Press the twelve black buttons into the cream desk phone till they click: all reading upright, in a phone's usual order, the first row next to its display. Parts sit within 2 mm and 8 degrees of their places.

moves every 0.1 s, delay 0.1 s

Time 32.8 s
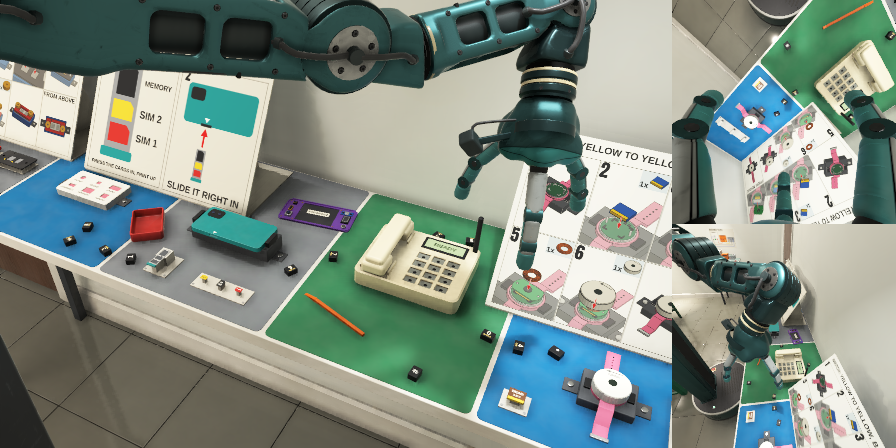C537 R554613405500600500519500598148t500416653i573542653m427542653e496554398

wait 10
R501500503500500499500t500506500i495497500m505497500
R502502509501501497500t500512500i490494500m510494500
R503505524503502492500t500511500i490494500m510494500
R503508540505505488500t500509500i491495500m509495500
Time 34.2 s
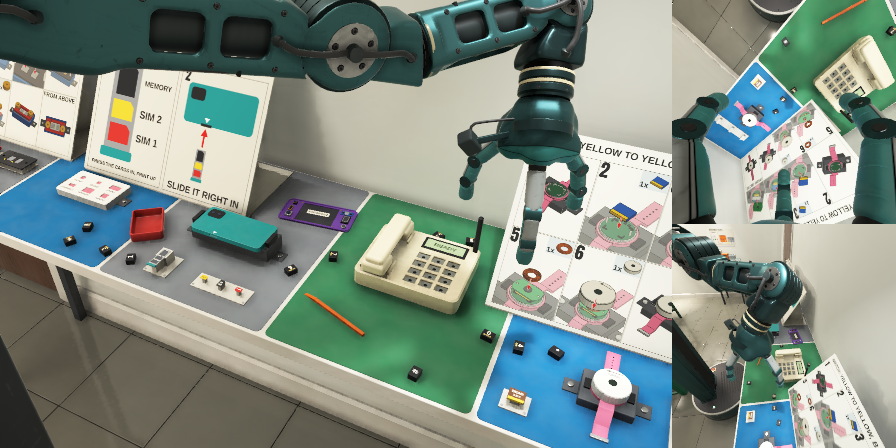C537 R555614406502600500519499598140t500422653i568539653m432539653e496554399

R501510558508508484500t500506500i491495500m509495500
R499509571510510481500t500505500i491495500m509495500
R492509578512511480500t500505500i491495500m509495500
R486506578514512481500t500507500i491495500m509495500
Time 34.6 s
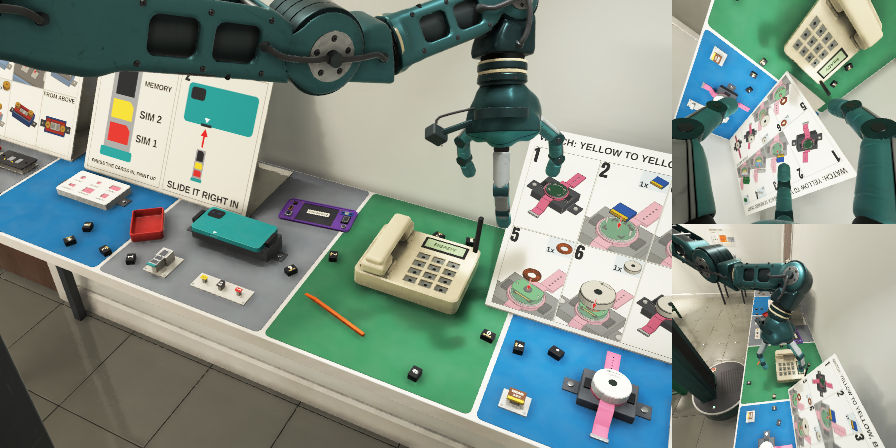C537 R556618433528596510529482594113t500433653i555532653m445532653e490559408

R478505574516513484500t500508500i491495500m510495500
R472503570518514486500t500508500i490494500m510494500
R465501565519515488500t500508500i490494500m510494500
R460500561519515490500t500508500i490494496m510494495
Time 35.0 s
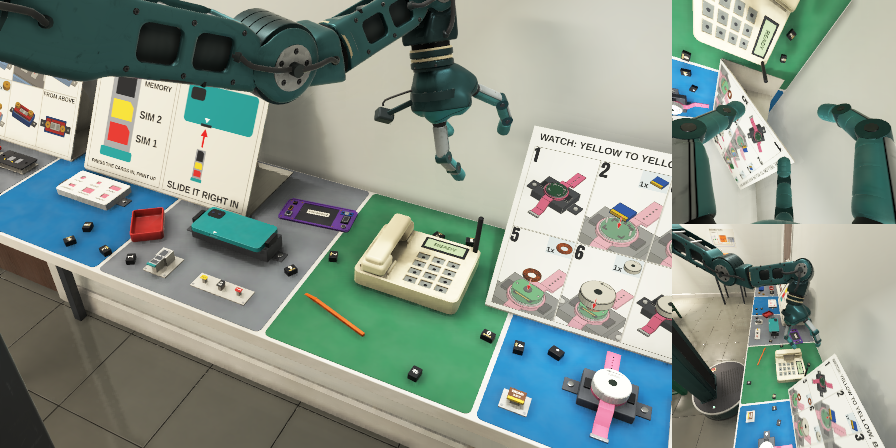C537 R547619464552583523539454580090t500442653i544525653m456525653e478568419

R453500556519516493500t500508500i490494490m510494490
R448502551519516496500t500508500i490494486m510494486
R444504546519516498500t500511495i490494488m510494488
R441505543518516500500t500512491i491495493m510495493
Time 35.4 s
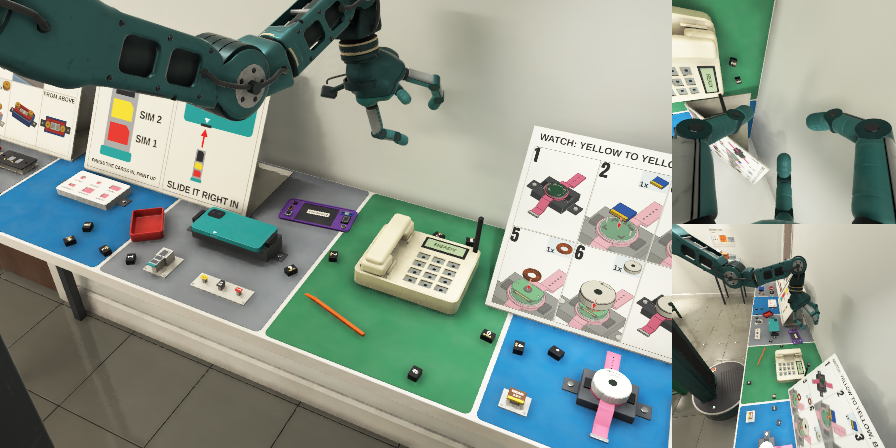C537 R531619485564571529548434558066t500451653i532518644m468518644e463577426

R437504536518516503500t500512488i492496497m505497497
R432504529518516506500t500512488i498499499
R428507522517517509500t500510492i497498499m503498499
R426509517515517510500t500508496
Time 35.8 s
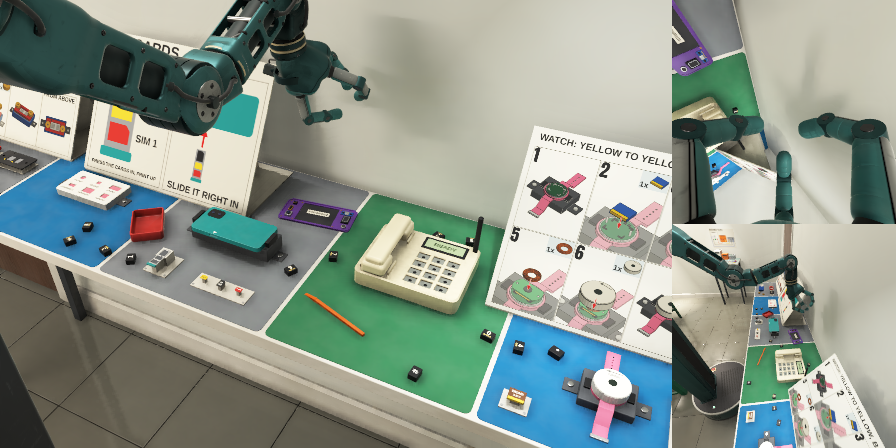C537 R501621502569566531562425522041t500468639i523513637m476514637e448584429

R423510513513516512500i499500500m501500500
R420511508512516514500t500498502i493496496m506497497
R417512503510516517500t500493501i499500500m501500500
R415513497508515518500t500500499
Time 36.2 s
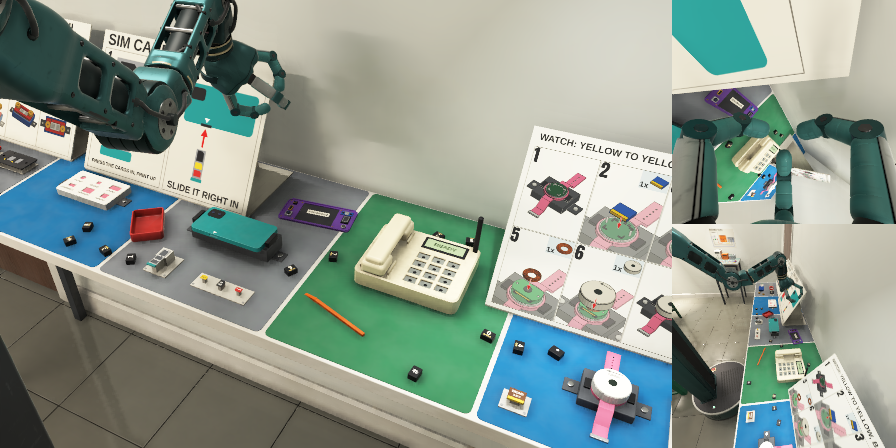C537 R467626507564572527576436492033t500472638i520511635m480512635e433591428

R414513491506515519500t500505498
R413513485504515521500
R410511478502514522500
R409509471499513523500t500501500
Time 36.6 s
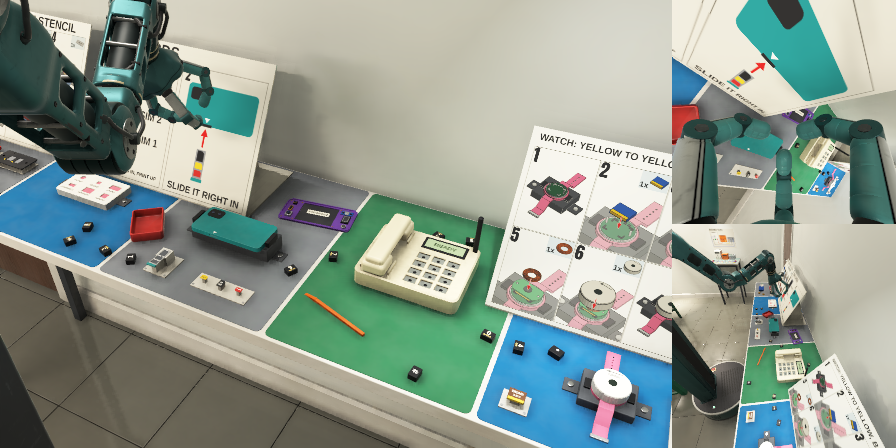C537 R431631502547586521587461470032t500475636i521512636m479512636e420597423

R409510464496513524500
R411512459494512524500
R419519457492510522500
R430526459491508519500
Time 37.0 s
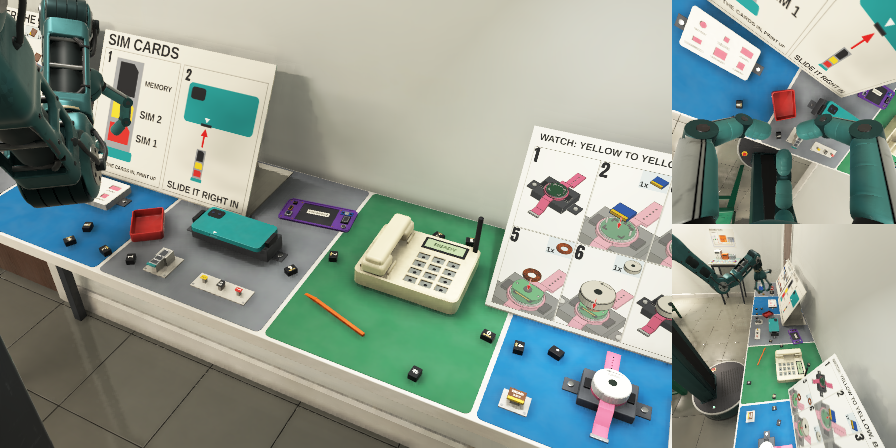C537 R396635489522597512589485457032t500475636i521512636m479512636e410602415

R450532468492506515500
R469535478495504510500
R486538488497502505500
R496538496499501502500
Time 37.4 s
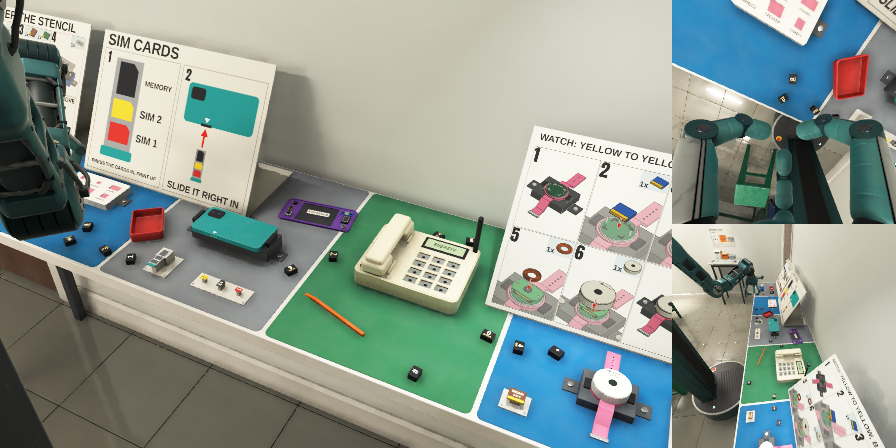C537 R372650475501600500586499449032t500475636i521512636m479512636e407607406

R500537501
R501537502
R501533501
R500527500
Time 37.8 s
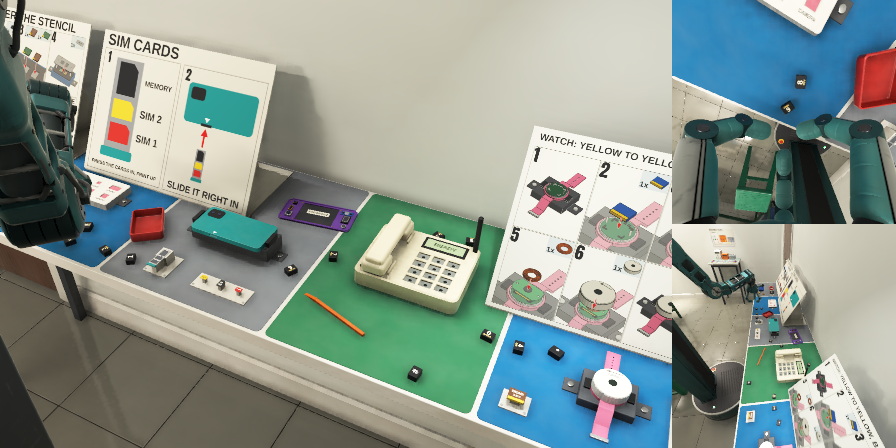C537 R372665475500600499586499449032t500475636i521512636m479512636e407608403

R500518500
R501509500
R501503501
hold
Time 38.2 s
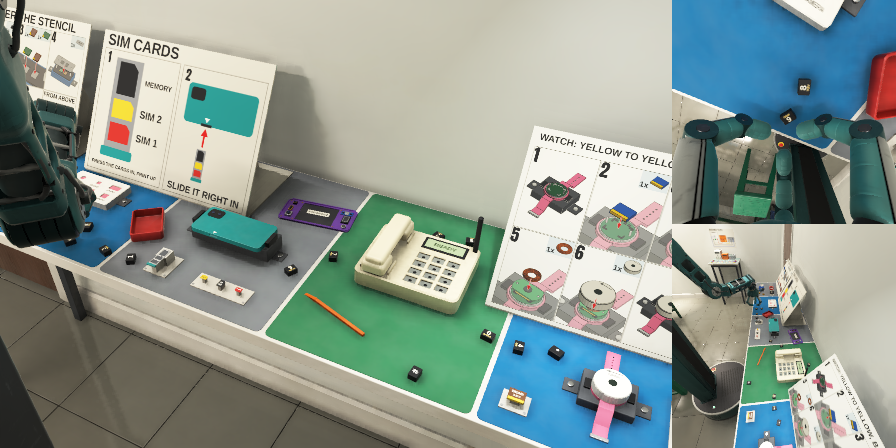C537 R372672475500600500586500449032t500475636i521512636m479512636e407608403

R500500500
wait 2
R501502500
R502505501
R502506501
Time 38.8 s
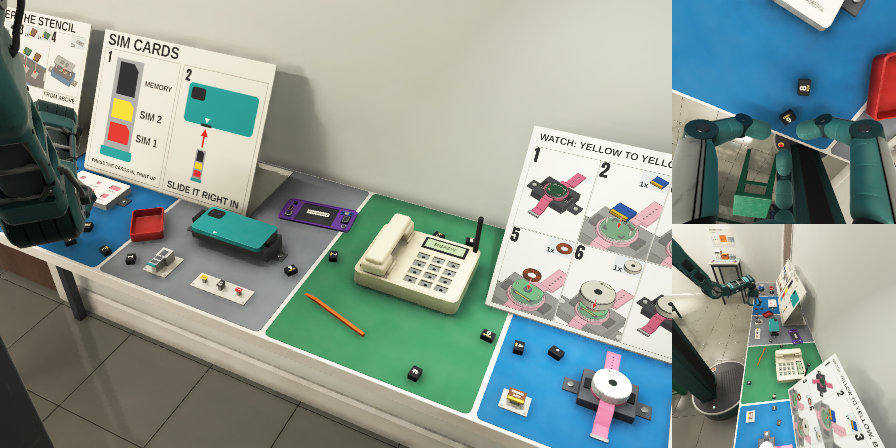C537 R372672475500600500586500449032t500475636i521512636m479512636e407608403

R502505502
R502505502
R501504502
R501505502
